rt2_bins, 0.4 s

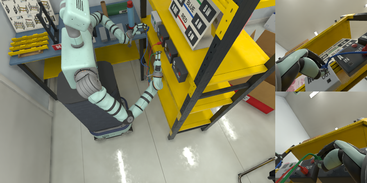R 489 -34 1065, 30 95 11, 6 -14 99, 9, tips 14 31 103, 18 51 105, 4 53 105. L 481 202 1077, 96 -27 -2, -1 2 -100, 9, tips 14 -30 104, 17 -52 105, 3 -52 105. Base. Camera 229 -717 1829, 8 50 -86, 97 -23 -5

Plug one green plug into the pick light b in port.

0 128 128 128 128 128 128 255 128 128 128 128 128 128 128 128 128 125 118 126 129 130 95 255 128 128 128 128 128 128 128 128 128 128 128 128
